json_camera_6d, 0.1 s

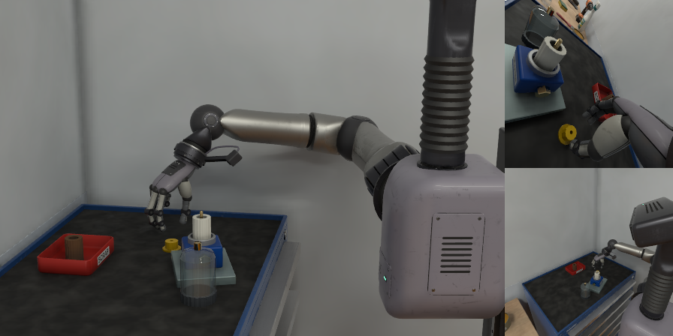R -152 101 1484, 0 97 26, -77 16 -62, 38, tips 13 14 104, 20 65 105, 5 65 105, -9 34 55. Base. Camera 532, 0 -97 -25
{"arm": {"position": [-0.152, 0.101, 1.484], "rotation": [0.638, 0.201, -0.744, -0.770, 0.162, -0.617], "gripper": 0.038, "thumb": [0.013, 0.014, 0.104], "index": [0.020, 0.065, 0.105], "middle": [0.005, 0.065, 0.105], "ring": [-0.009, 0.034, 0.055]}, "base": [0.000, 0.000, 0.000]}

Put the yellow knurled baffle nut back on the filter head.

{"arm": {"position": [-0.152, 0.109, 1.486], "rotation": [0.651, 0.197, -0.733, -0.759, 0.165, -0.630], "gripper": 0.038, "thumb": [0.013, 0.014, 0.104], "index": [0.021, 0.065, 0.105], "middle": [0.006, 0.065, 0.105], "ring": [-0.009, 0.034, 0.055]}, "base": [0.000, 0.000, 0.000]}
